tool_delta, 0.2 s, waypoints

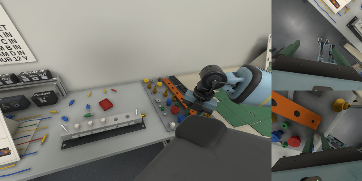R 251 406 292, -7 99 -9, 81 1 -59, 27. L -399 149 -60, 0 100 0, 77 0 64, 110. Base. Head -40 40. Camera 441, 0 64 77, 100 0 0

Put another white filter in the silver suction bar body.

R500500500499500500482 B500500500
